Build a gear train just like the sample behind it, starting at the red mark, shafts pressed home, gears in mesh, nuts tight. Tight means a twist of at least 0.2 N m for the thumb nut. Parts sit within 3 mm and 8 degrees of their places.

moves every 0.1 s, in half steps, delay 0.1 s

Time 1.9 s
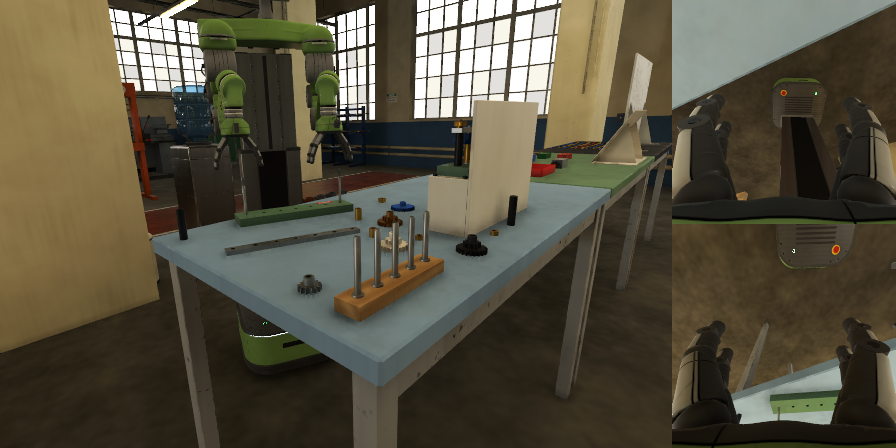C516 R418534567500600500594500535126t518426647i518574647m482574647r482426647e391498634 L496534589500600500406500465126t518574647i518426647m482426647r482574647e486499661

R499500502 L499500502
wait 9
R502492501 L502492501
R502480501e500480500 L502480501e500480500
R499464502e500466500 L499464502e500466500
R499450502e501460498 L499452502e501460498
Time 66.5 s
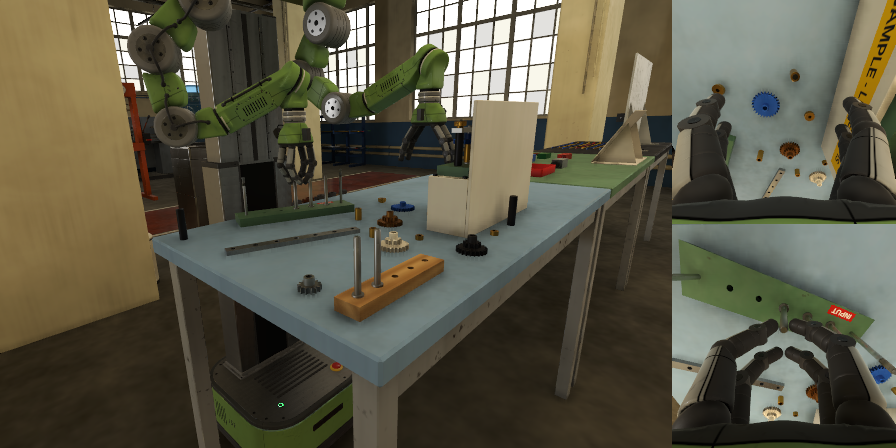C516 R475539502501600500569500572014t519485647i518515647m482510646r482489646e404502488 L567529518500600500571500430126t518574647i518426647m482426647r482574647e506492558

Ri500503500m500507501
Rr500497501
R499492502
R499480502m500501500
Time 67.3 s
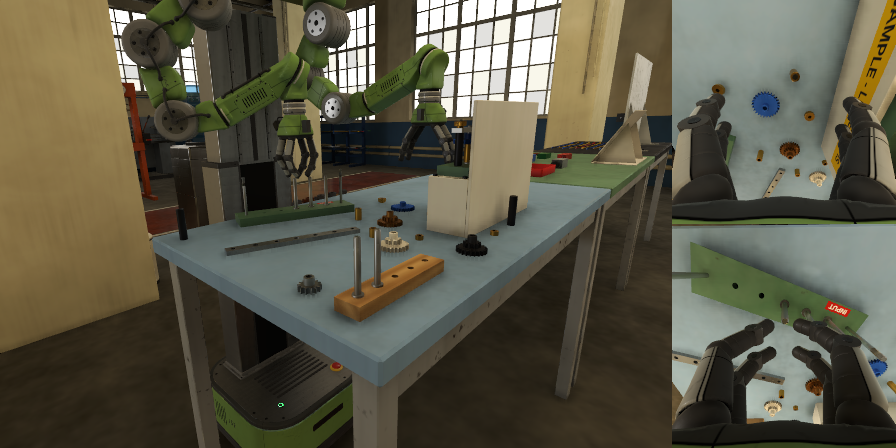C516 R476531500500600500570500572020t519482647i518518647m482517647r482482647e405495490 L567528518500600500571500430126t518574647i518426647m482426647r482574647e506492558

R524496416
R526498410
R527498406
R527498406
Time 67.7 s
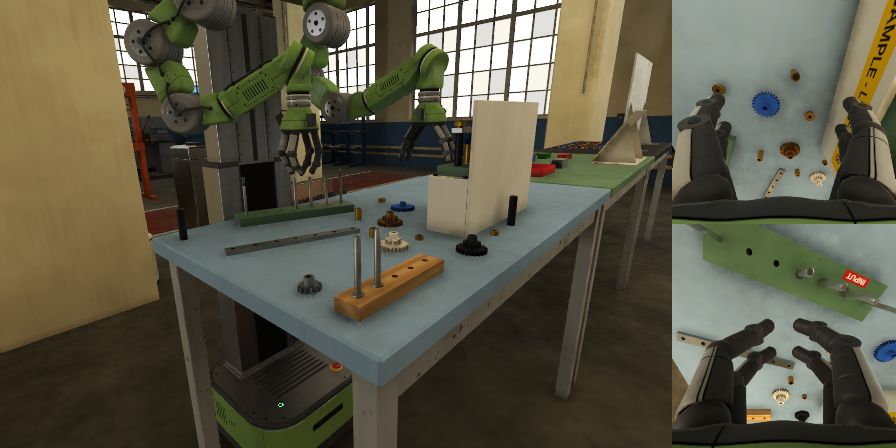C516 R481530482500600501570500572020t519482647i518518647m482518647r482482647e412493497 L567528518500600500571500430126t518574647i518426647m482426647r482574647e506492558

R527498406
R527498406
R527498406
R527498406
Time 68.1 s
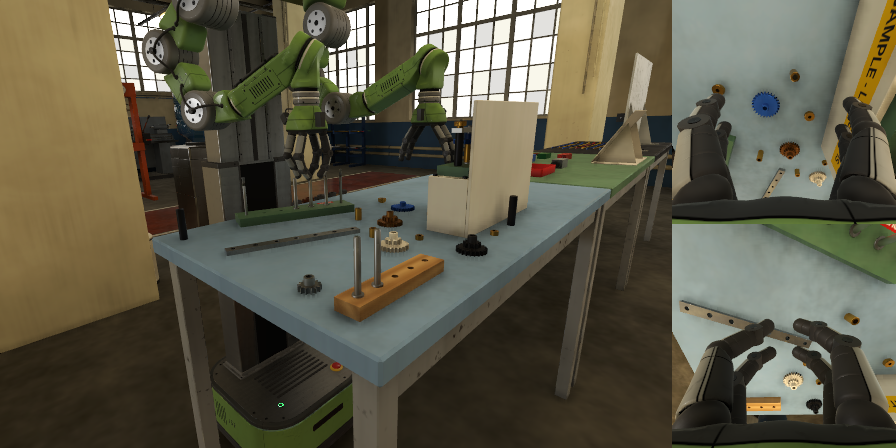C516 R488529459499600501570500572020t519482647i518518647m482518647r482482647e425492494 L567528518500600500571500430126t518574647i518426647m482426647r482574647e506492558

R526498407
R526498407
R526498407
R529498407
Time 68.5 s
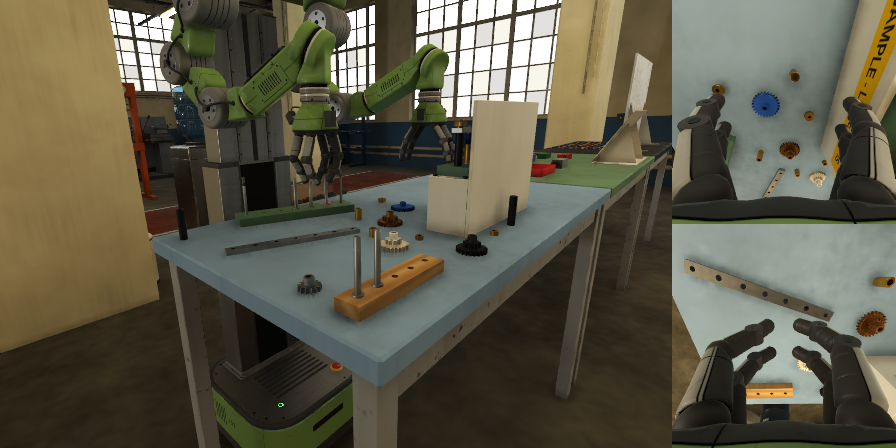C516 R493530441499600501570500572020t519482647i518518647m482518647r482482647e438491485 L567529518500600500571500430126t518574647i518426647m482426647r482574647e506492558

R529498407
R527498409
R527498409
R527498406
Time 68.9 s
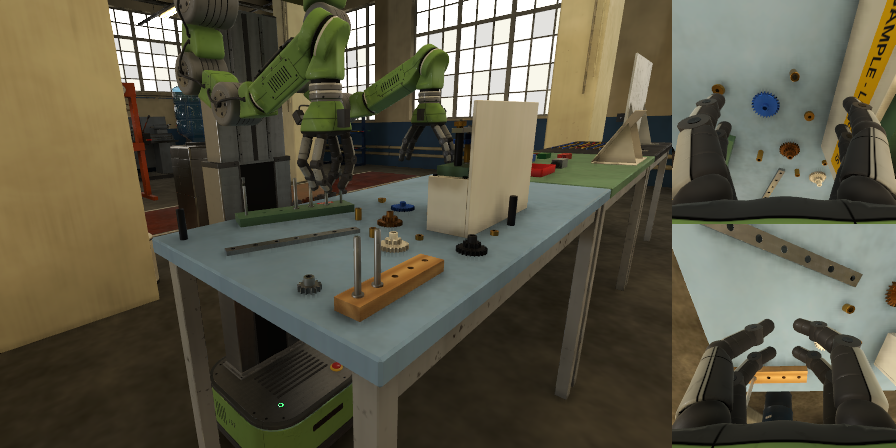C516 R499530421499600501570500572020t519482647i518518647m482518647r482482647e449489471 L567529518500600500571500430126t518574647i518426647m482426647r482574647e506492558

R527498406
R527498409
R529498410
R529498410
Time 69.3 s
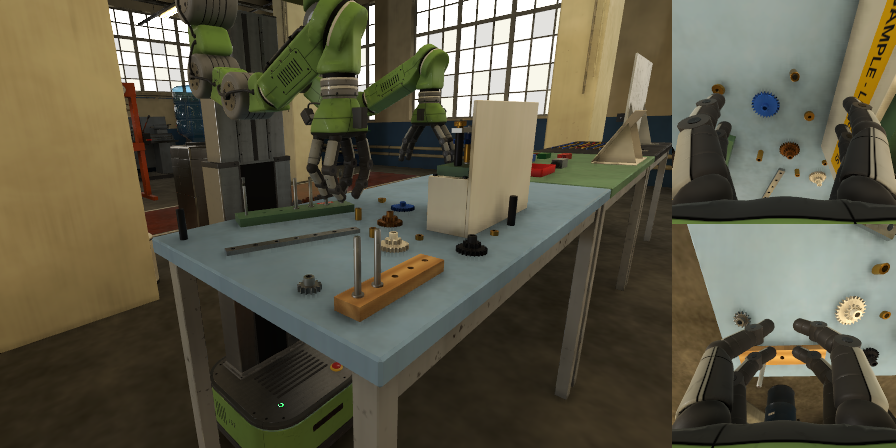C516 R506530398499600501570500572020t519482647i518518647m482518647r482482647e458485456 L567529518500600500571500430126t518574647i518426647m482426647r482574647e506492558

R529498410
R531500414
R536504424
R538512441
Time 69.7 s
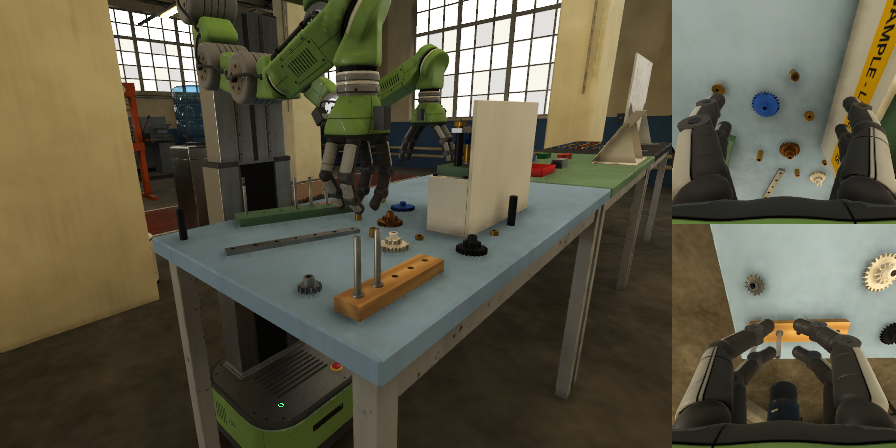C516 R511530382499600501570500572020t519482647i518518647m482518647r482482647e467476441 L567529518500600500571500430126t518574647i518426647m482426647r482574647e506492558

R537514460
R529510474
R519504487
R511500495
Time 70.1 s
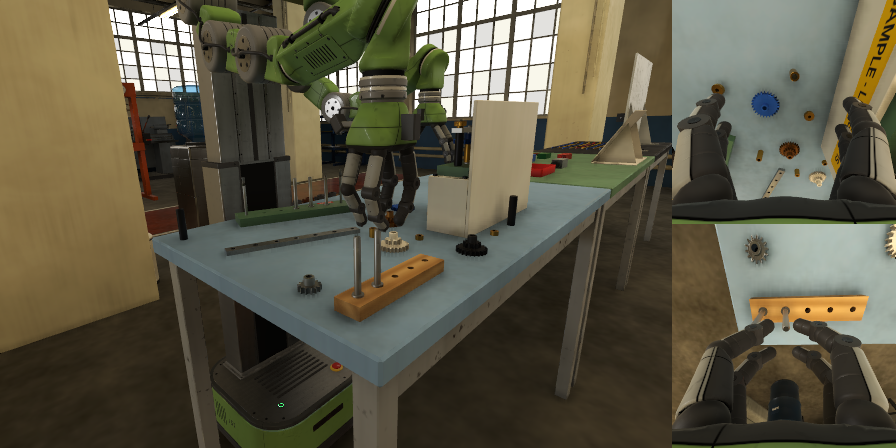C516 R518533373499600501570500572020t519482647i518518647m482518647r482482647e472470435 L567529518500600500571500430126t518574647i518426647m482426647r482574647e506492558

hold
hold
hold
hold
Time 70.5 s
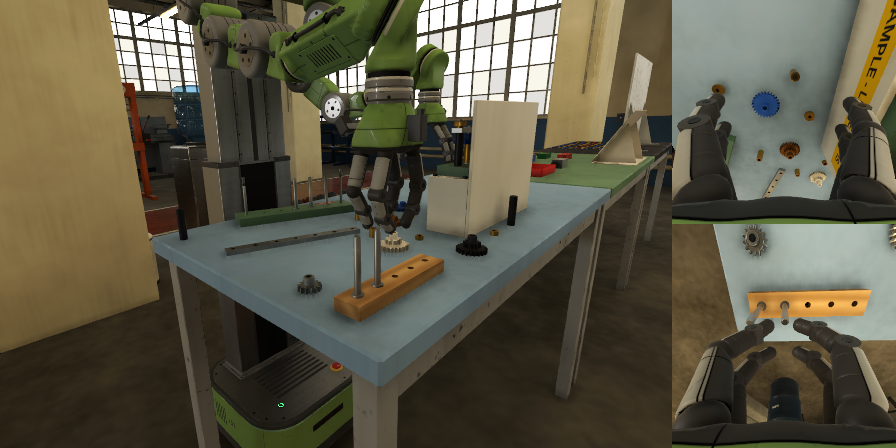C516 R519533373500600500570500572020t519482647i518518647m482518647r482482647e472470435 L567529518500600500571500430126t518574647i518426647m482426647r482574647e506492558

hold
hold
R499498504
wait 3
R498506503e501510498
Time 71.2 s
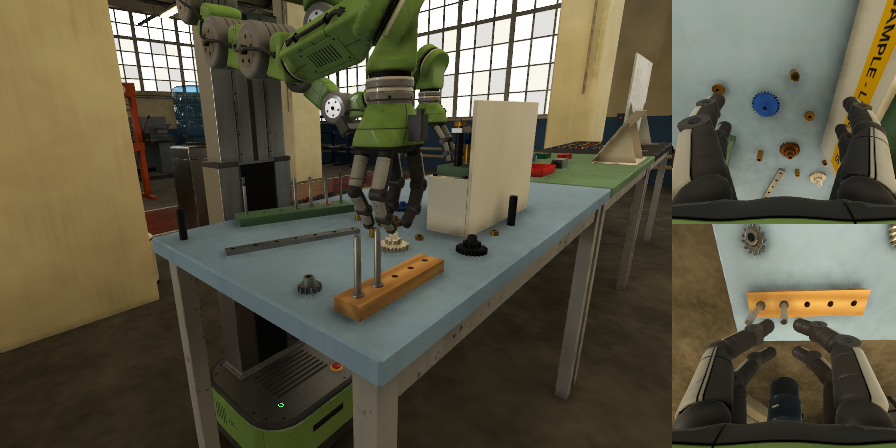C516 R519533373500600500570500572020t519482647i518518647m482518647r482482647e472470435 L567529518500600500571500430126t518574647i518426647m482426647r482574647e506492558

R498514503
R498520503
R499516502
R498518503
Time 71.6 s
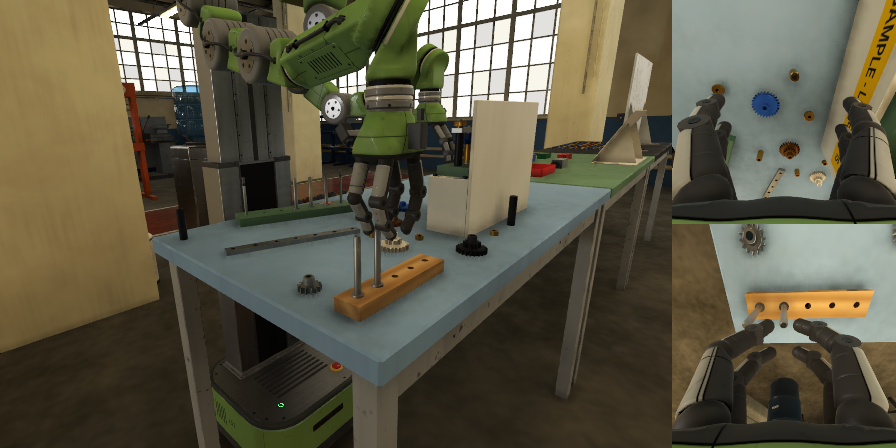C516 R519538373500600500570500572020t519482647i518518647m482518647r482482647e472472435 L567528518500600500571500430126t518574647i518426647m482426647r482574647e506492558

R498514503
R498510503
hold
hold
